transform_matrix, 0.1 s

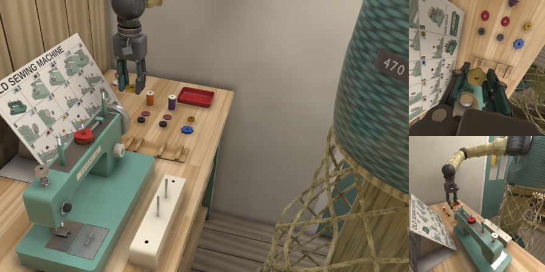R 361 -644 197, -1 0 -100, -77 64 1, 38. Base. Camera 634 266 694, -41 -70 -58, -89 45 9
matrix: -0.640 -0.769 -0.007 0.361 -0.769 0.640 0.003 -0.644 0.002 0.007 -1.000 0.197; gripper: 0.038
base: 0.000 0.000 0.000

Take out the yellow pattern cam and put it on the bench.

matrix: -0.640 -0.768 -0.002 0.354 -0.768 0.640 0.000 -0.662 0.002 0.001 -1.000 0.156; gripper: 0.032
